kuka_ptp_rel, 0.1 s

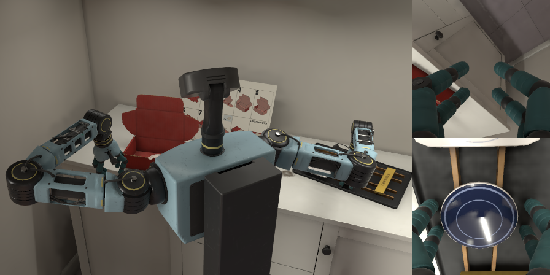R joints 106 136 -104 90 78 -88 19, 100 -681 20, 0 0 -100, 44 -90 0, 99, tips 19 -58 131, 19 58 131, -19 58 131, -19 -58 131. L joints 109 69 -95 129 101 -82 -30, 392 190 172, 14 -17 -98, 3 99 -17, 28, tips 19 22 131, 19 -22 131, -19 -23 131, -19 22 131. Torso joints 727. Base. Camera -848 548 1056, 74 -44 -51, -50 -87 1

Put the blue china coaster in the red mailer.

R: GRIP(91.0)
R: SET_thumb({thumb_x 0.0, thumb_y 6.5, thumb_z 0.0})
R: SET_index({index_x 0.0, index_y -6.0, index_z 0.0})
R: SET_middle({middle_x 0.0, middle_y -4.0, middle_z 0.0})
R: SET_ring({ring_x 0.0, ring_y 5.5, ring_z 0.0})
L: GRIP(27.8)
